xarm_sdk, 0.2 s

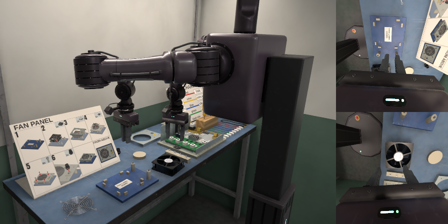R 356 -37 167, -1 0 -100, 97 22 -1, 60. L 445 181 197, 0 0 -100, 100 -5 0, 16. Base. Camera -310 841 622, 60 -74 -29, -77 -64 3
right.set_servo_cartesian([355.8, -36.7, 166.5, -179.4, 0.1, 102.9])
right.set_gripper_position(460)
left.set_servo_cartesian([444.7, 180.7, 197.4, -180.0, -0.2, 87.0])
left.set_gripper_position(123)
base.move(0.0, 0.0, 0.0)

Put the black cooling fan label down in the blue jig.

right.set_servo_cartesian([364.1, -34.2, 138.0, -180.0, -0.1, 89.4])
left.set_servo_cartesian([444.0, 181.0, 196.8, -179.9, -0.1, 87.0])
base.move(-0.1, -0.1, 0.0)
